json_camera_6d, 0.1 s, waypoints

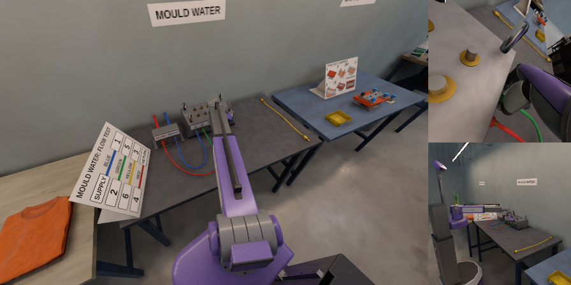R 67 -131 1114, -15 66 74, 92 -19 35, 13, tips 11 33 122, 23 61 122, 7 61 124, -8 29 63, -18 29 66. Base. Camera 808, 0 -67 -75
{"arm": {"position": [0.067, -0.131, 1.114], "rotation": [-0.373, -0.727, 0.576, 0.916, -0.190, 0.353], "gripper": 0.013, "thumb": [0.011, 0.033, 0.122], "index": [0.023, 0.061, 0.122], "middle": [0.007, 0.061, 0.124], "ring": [-0.008, 0.029, 0.063], "little": [-0.018, 0.029, 0.066]}, "base": [0.000, 0.000, 0.000]}

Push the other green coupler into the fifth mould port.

{"arm": {"position": [0.068, -0.128, 1.111], "rotation": [-0.374, -0.729, 0.573, 0.915, -0.191, 0.355], "gripper": 0.000, "thumb": [0.016, 0.049, 0.116], "index": [0.023, 0.053, 0.121], "middle": [0.005, 0.049, 0.120], "ring": [-0.008, 0.029, 0.063], "little": [-0.016, 0.029, 0.067]}, "base": [0.000, 0.000, 0.000]}
